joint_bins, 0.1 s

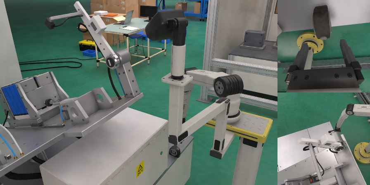R joints 36 96 73 0 10 -37, 436 -235 95, 0 0 -100, 1 -100 0, 68. Camera -150 1005 1122, 53 -73 -43, -82 -57 -3

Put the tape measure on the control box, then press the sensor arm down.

127 138 113 128 133 129 255
